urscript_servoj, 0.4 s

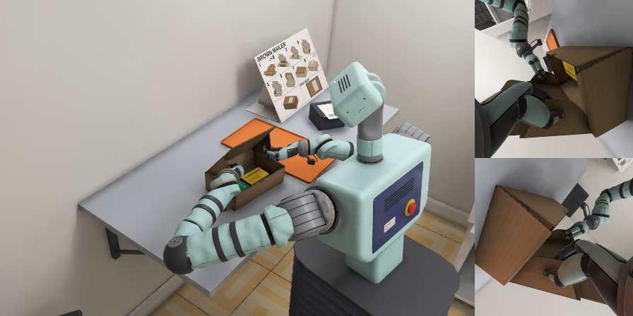R joints 24 45 -29 127 34 -28 -57, 507 -99 120, 98 14 -12, -14 99 2, 0, tips 15 35 102, 18 45 104, 3 43 103. L joints 50 64 -52 128 30 -30 -15, 511 90 121, 90 -17 -41, 16 99 -6, 0, tips 16 -35 103, 17 -45 104, 4 -42 103. Torso joints 204. Base. Camera -446 940 1098, 59 -56 -59, -68 -73 0
servoj([0.4147, 0.7853, -0.4999, 2.2201, 0.5981, -0.4916, -0.9986]) # right
rq_move(255) # right
set_thumb([0.015, 0.035, 0.102]) # right
set_index([0.018, 0.045, 0.104]) # right
set_middle([0.003, 0.043, 0.103]) # right
servoj([0.8697, 1.1229, -0.9031, 2.2264, 0.5290, -0.5280, -0.2603]) # left
rq_move(255) # left
set_thumb([0.016, -0.035, 0.103]) # left
set_index([0.017, -0.045, 0.104]) # left
set_middle([0.004, -0.042, 0.103]) # left
set_torso([0.204])
set_base([0.000, 0.000, 0.0000])

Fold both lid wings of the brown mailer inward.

servoj([0.3761, 0.8094, -0.4943, 2.2125, 0.5602, -0.4030, -1.0455]) # right
set_thumb([0.015, 0.058, 0.090]) # right
set_index([0.016, 0.026, 0.094]) # right
set_middle([0.004, 0.038, 0.099]) # right
servoj([0.8151, 1.1013, -0.8782, 2.2286, 0.4535, -0.5162, -0.2736]) # left
set_thumb([0.015, -0.058, 0.090]) # left
set_index([0.016, -0.025, 0.093]) # left
set_middle([0.004, -0.038, 0.100]) # left
set_base([0.000, 0.000, 0.0001])
